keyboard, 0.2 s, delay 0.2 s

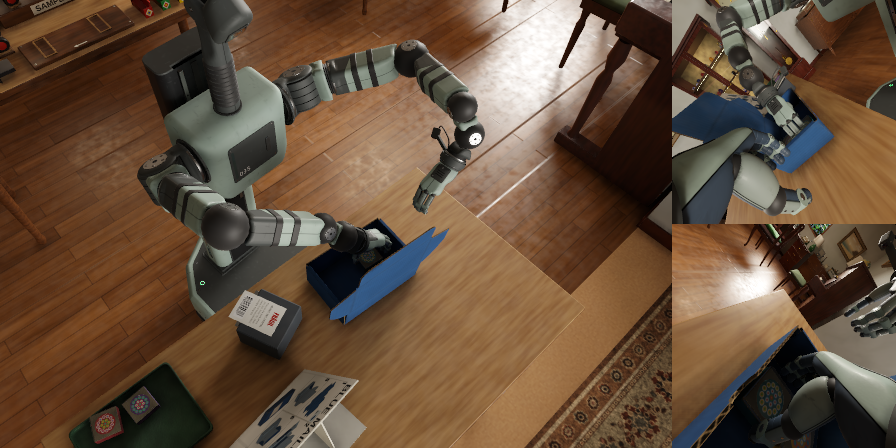R 100 1204 685, 2 100 -6, 80 2 60, 68, tips 13 -1 105, 18 79 105, 3 79 105, -10 80 102. L 241 1099 781, -6 100 -6, 68 9 73, 44, tips 13 -10 104, 18 -68 105, 4 -67 105, -11 -68 102. Base. Camera 2017, 1 84 54, 100 -1 0

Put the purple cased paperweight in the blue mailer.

R> a11 r24 s11 l1 L> x1
